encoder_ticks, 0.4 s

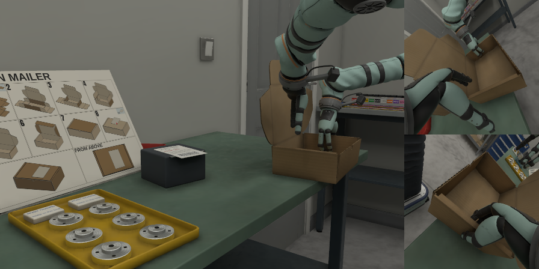R joints 67 33 -70 65 115 -74 -34, 522 -95 34, 0 -23 -97, -3 97 -23, 4, tips 15 30 104, 21 45 103, 4 48 103. L joints 72 67 -79 102 108 -44 -6, 488 175 135, 1 -1 -100, -48 87 -1, 81, tips 13 10 103, 18 -88 105, 3 -89 105. Torso joints 319. Base. Camera 68 985 276, 65 -74 -18, -75 -66 0
2809,2425,1252,2789,3353,1208,1665,4,15,30,104,21,45,103,4,48,103,2863,2815,1150,3212,3281,1551,1982,81,13,10,103,18,-88,105,3,-89,105,319,0,0,2048

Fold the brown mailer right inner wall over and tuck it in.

2867,2258,1283,2484,3374,1188,1584,0,17,59,89,16,31,96,4,43,100,2857,2848,1151,3218,3279,1553,2000,81,13,10,103,18,-90,104,3,-90,105,319,0,0,2048
